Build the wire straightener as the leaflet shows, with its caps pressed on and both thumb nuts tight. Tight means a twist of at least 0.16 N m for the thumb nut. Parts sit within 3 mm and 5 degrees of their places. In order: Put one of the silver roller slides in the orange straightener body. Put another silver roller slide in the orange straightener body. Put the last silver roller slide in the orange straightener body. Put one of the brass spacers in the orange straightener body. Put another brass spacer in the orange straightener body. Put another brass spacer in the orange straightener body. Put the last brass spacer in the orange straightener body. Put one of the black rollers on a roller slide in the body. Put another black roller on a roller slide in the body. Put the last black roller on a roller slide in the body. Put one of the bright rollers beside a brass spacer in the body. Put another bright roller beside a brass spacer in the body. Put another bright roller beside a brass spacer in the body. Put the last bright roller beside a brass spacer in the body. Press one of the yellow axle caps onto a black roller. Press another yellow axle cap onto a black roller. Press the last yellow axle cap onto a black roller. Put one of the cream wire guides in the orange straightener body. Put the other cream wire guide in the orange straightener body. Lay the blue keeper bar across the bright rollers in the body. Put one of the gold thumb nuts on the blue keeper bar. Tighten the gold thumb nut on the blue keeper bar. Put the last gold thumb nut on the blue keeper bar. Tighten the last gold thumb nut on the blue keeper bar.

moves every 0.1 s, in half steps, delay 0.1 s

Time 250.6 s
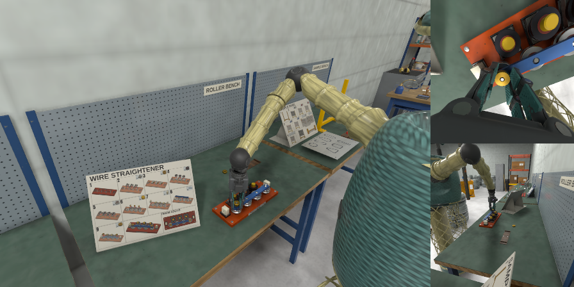C528 R527679452500600500599500489026e598557525

R501500497500504500500
hold
R501500497500496500511
R502500496500466500500
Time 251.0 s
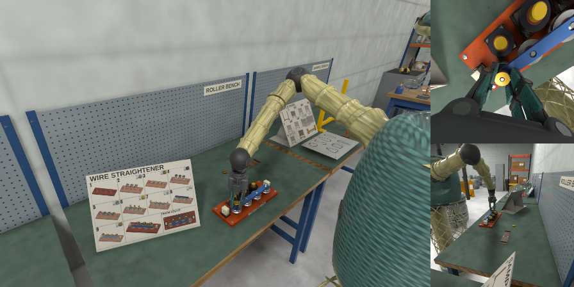C528 R527679452500600500597500477026e598558525

R502500499500426500500e499494498
R500498500500406500500e498496497
R500500500500400500500
R500500500500400500500e494492495
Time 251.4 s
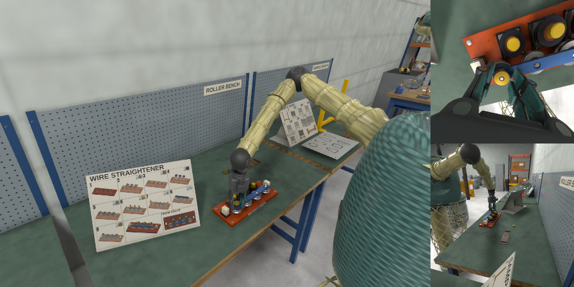C528 R527679451500600500597500523037e598557524

R499498498502402499500e496494498
R499498498500402500500
R500498500499400498500e494492495
R500500500499400498500
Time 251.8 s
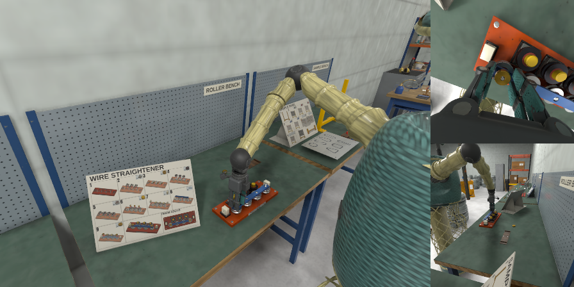C528 R527679451500600500555500584037e597554523

R499500498500402500500e495494496
R499500498500402500500
R500500500500402500500e498494497
R500498500500402500500e499496498
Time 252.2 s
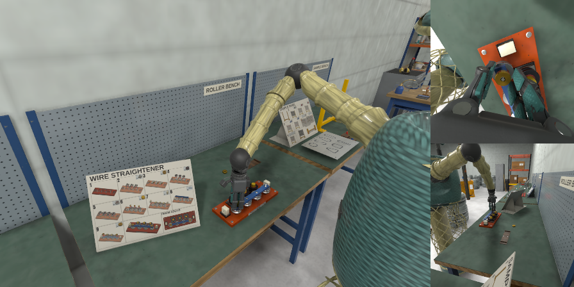C528 R527679451500600500483500598037e595553522

R500498500500402500500
R500500500500402500500e494492495
R499500498500402500500e498498497
R499498498500400500500
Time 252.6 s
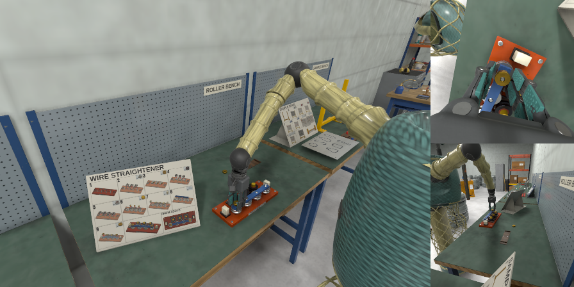C528 R527679451500600500420500560037e595551522

R502498499499400498500e498494497
R502500499499402498500
R500500500500402500500e495496496
R499500498500402500500e496496498
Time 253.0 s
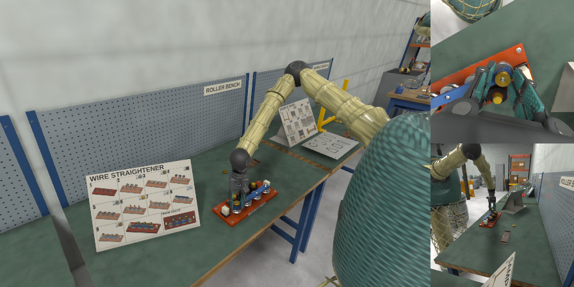C528 R527679451500600500401500489037e594550521

R500500500500402500500
R500500500500400500500e498494497
R499498498500400500500
R499498498500402500500e499496498
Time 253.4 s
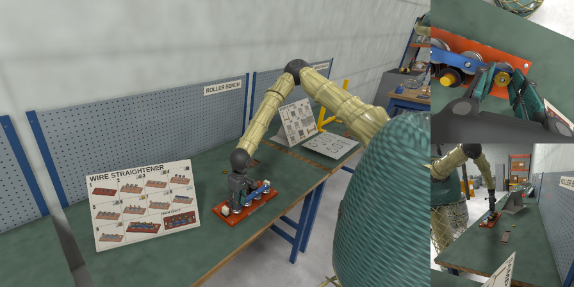C528 R527679451500600500435500424037e593548520

R500498500500402500500
R500500500499402498500e500496500
R499500498499402498500
R500500500500414500482e499498498
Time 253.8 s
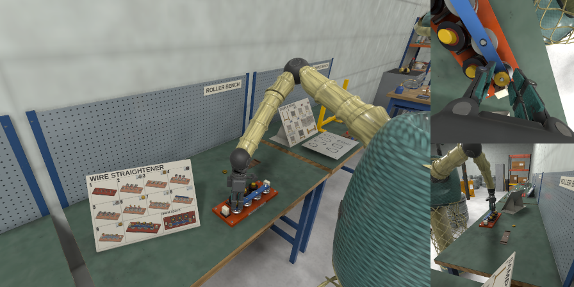C528 R527679451500600500505500400037e593547519

R500500500500450500500
R502500499500496500500
R502500499500548500500e501504502
R501500497500586500500
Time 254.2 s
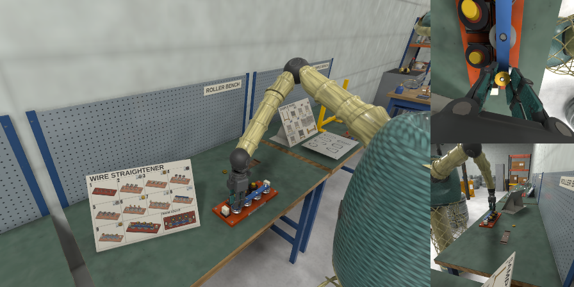C528 R527679451500600500541500409027e592546519

R502500499500598500500e502508503
R501500497500600500490e503510505
R502500499500600500500e506508505
R502500499500600500500e505506504
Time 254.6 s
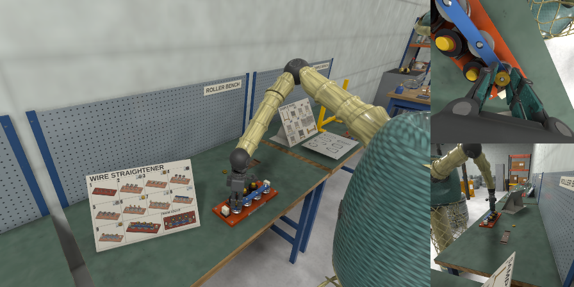C528 R527679451500600500474500403026e593548520

R501500497500600500500e502506503
R501500497500600500500e502506503
R501500497503600501500e499506503
R502500499503600501500
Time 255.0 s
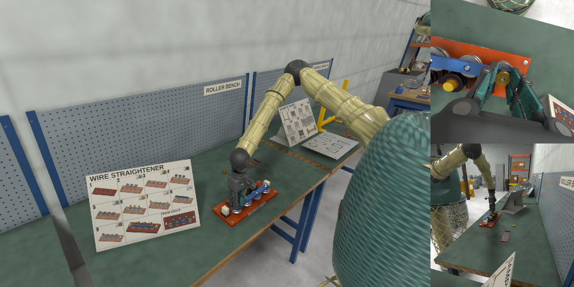C528 R527679451500600499415500447026e594549521

R502500499500600500500e506506505
R502500499500600500500
R502500499500598500500e506508505
R501500497500598500500e507512507
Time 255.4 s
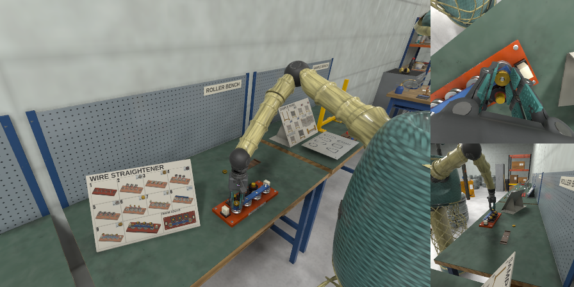C528 R527679451500600500402500520026e594550521

R501500497501600502500
R502500499501598502500e501506502
R501500497500598500500e507510507
R502500499500600500500e506510505
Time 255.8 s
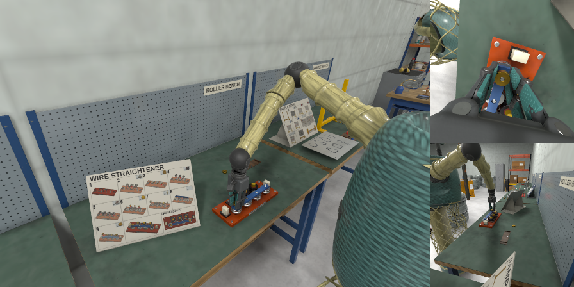C528 R527679452500600500442500582026e595552522

R502500499500600500500e501508502
R501500497502598499500e499508503
R501500497502598499500
R501500497500600500500e501508502
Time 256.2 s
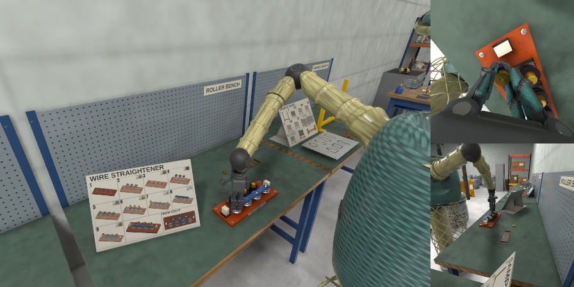C528 R527679452500600500513500599026e596554523

R501500497502602499500e503512505
R502500499500602500500
R502500499501604502500e505508504
R502500499501602502500
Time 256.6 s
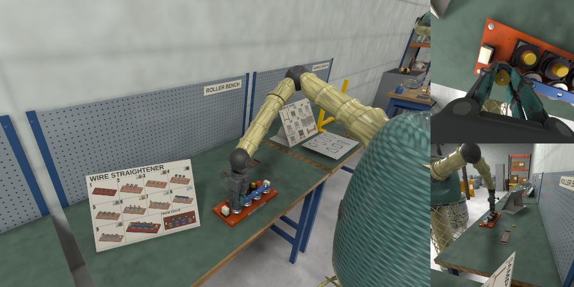C528 R527679451500600500577500564027e597555524

R501500497500592500500e502510503
R501500497499578498500
R502500499500564500500e505508504
R503500498500552500500
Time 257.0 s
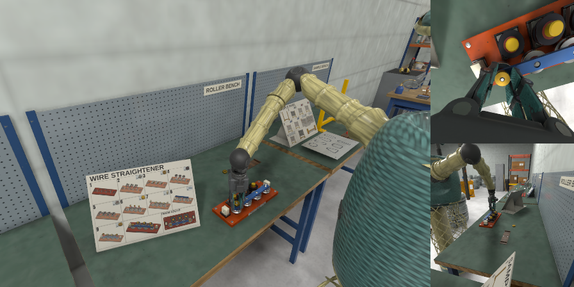C528 R527679452500600500600500503027e597557524

R503500498500536500500
hold
hold
R502500499500516500500
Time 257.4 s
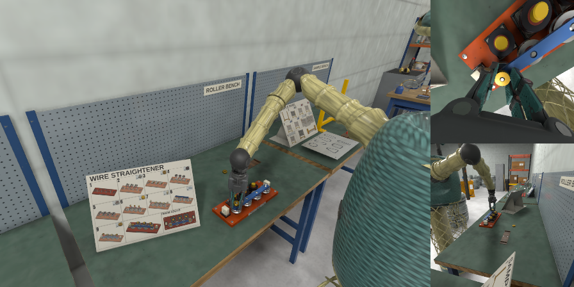C528 R527679451500600500598500479026e598557525

R502500499500528500500e501506502
R502500499500522500500
hold
hold
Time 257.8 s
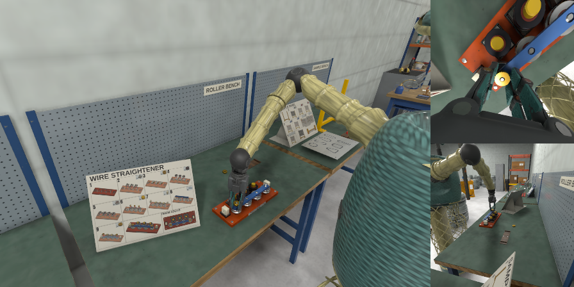C528 R527679451499600500594501467026e598558525

R503498498499504498510
R502498499499502498508
hold
R499500498
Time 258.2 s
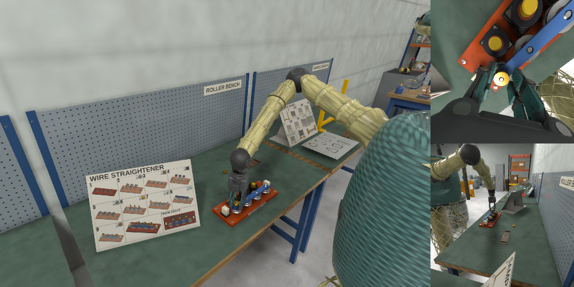C528 R527679451500600499594500465036e598558525

hold
hold
hold
R500472500500498500500
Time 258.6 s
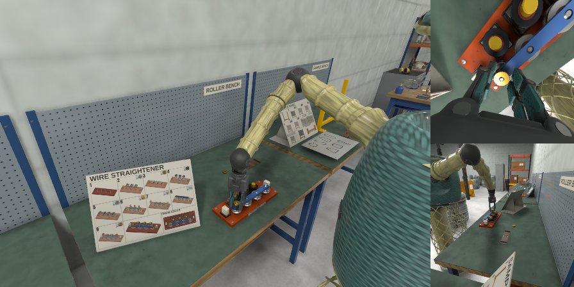C528 R527680451500600499594500465034e598558525

R499448506500490500500e523474501
R497454531500464500500e540480509
R493472561500438500514e548492513
R490490582500426500500e549504515
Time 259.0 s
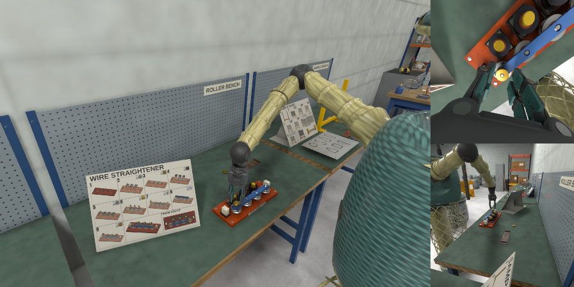C528 R527672454500600500597500477034e603554526

R489504587500422500500e547508516
R491512586502422499500e539516514
R489512587502424499500e536516514
R489512587500424500500e535518512
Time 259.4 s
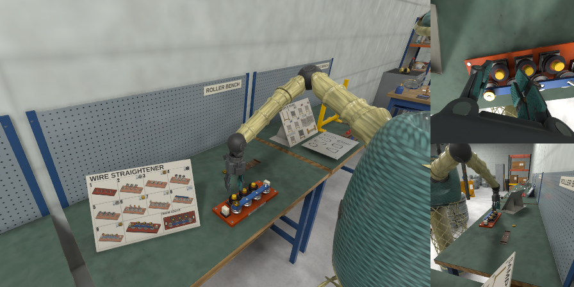C528 R525672473500600500594500534048e614556529

R491512589500424500500e531516510
R491512589500424500500e525514507
R489512587500422500500e522514507
R488512586501422502500e519518506
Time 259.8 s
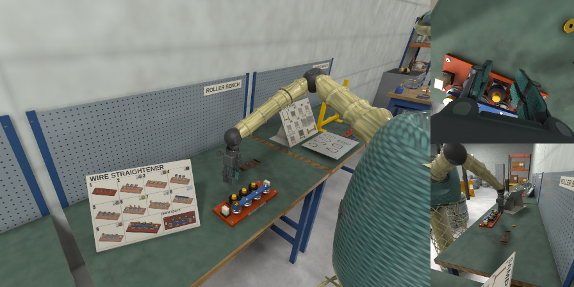C528 R522674493500600499560501580048e621560532

R489510587501424502500e516518506
R489510587501424502500e511518505
R489512587501424502500e508518504
R489512587502422499500e505518504
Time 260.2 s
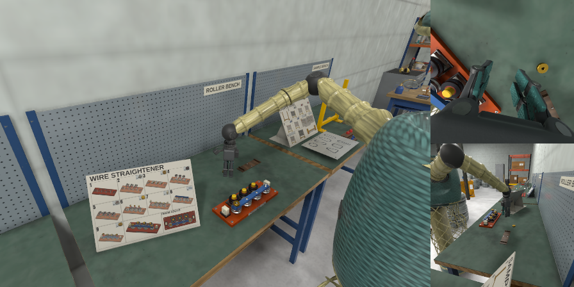C528 R520677512500600499506501600048e625564533

R489512587502422499500e499520503
R490516584501424502500e497518502
R490522577501430502500e494520502
R494526548501454502500e491520501
